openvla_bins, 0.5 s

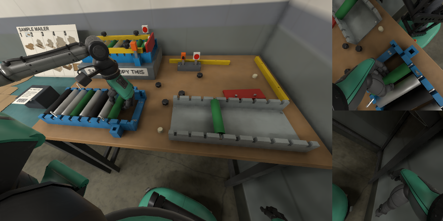R 370 440 445, 7 63 77, 40 -73 56, 96, tips 15 -12 123, 21 106 124, 4 106 125, -13 107 122, -28 104 102. L -198 -24 495, -48 49 73, -86 -41 -29, 25, tips 15 -28 124, 21 -68 126, 4 -68 125, -12 -68 122, -28 -64 109. Base. Head 24 42. Camera 1250, -7 -63 -77

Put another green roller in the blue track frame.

128 128 128 128 128 128 255 128 128 128 128 128 128 128 128 128 128 128 128 128 128 128 131 128 127 128 128 128 76 127 154 138 129 112 133 128 118 131 128 124 129 128 127 128 128 128 128 128 128
